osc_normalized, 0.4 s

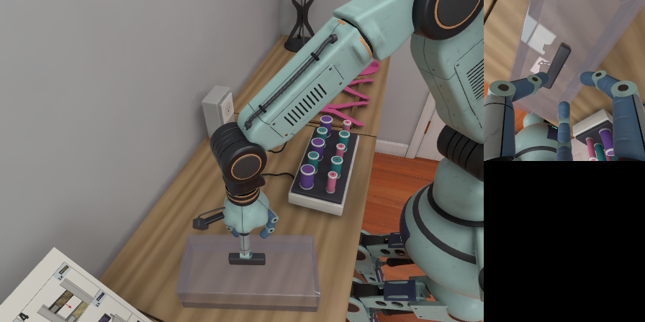R 367 309 140, 0 0 -100, 29 -96 0, 50, tips 0 -33 147, 29 17 147, -28 16 147. Base. Camera 193 627 716, 34 -64 -69, -92 -39 -9

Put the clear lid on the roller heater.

[0.003, 0.084, -0.043, -0.010, 0.004, -0.003, 0.30, 0.000, 0.000, 0.000, 0.000, 0.000, 0.000, 0.000, 0.000, 0.000, 0.000, 0.000, 0.000]
